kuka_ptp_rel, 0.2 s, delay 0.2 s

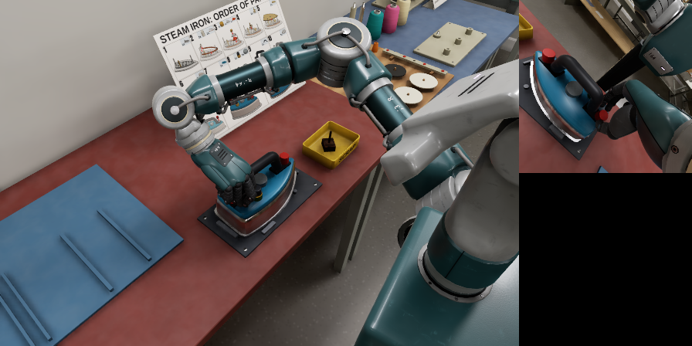R joints 110 29 -109 91 -44 105 51, 441 -89 101, 0 1 -100, -99 -12 0, 25, tips 15 27 124, 24 66 125, 7 66 125, -10 40 66, -21 39 60. Torso joints 561. Base. Camera 113 308 707, 38 -57 -72, -83 -56 0

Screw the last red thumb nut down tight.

GRIP(17.4)
SET_thumb({thumb_x 0.0, thumb_y -2.6, thumb_z 0.1})
SET_index({index_x 0.0, index_y -3.4, index_z 0.1})
SET_middle({middle_x 0.0, middle_y -3.6, middle_z 0.0})
